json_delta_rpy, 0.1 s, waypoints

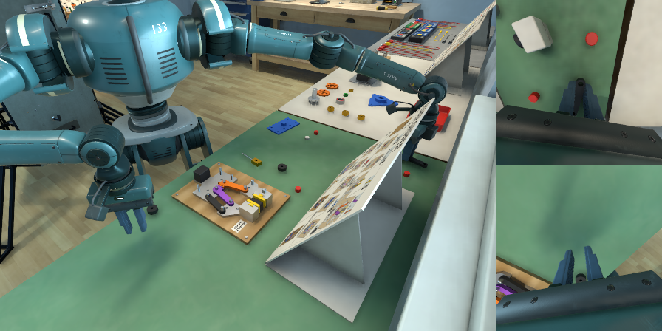R 407 -106 879, 0 0 -100, -21 -98 0, 20. L 423 687 839, 0 0 -100, -28 96 0, 15. Base. Camera 881 -31 1352, -73 30 -61, 40 92 -2

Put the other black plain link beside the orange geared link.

{"right": {"position": {"x": -0.1, "y": -0.2, "z": -0.2}, "rotation": {"roll": -0.3, "pitch": 0.1, "yaw": 0.0}}, "left": {"position": {"x": -8.3, "y": -18.4, "z": 44.7}, "rotation": {"roll": -0.2, "pitch": 0.1, "yaw": -5.5}, "grip": 0.00}}
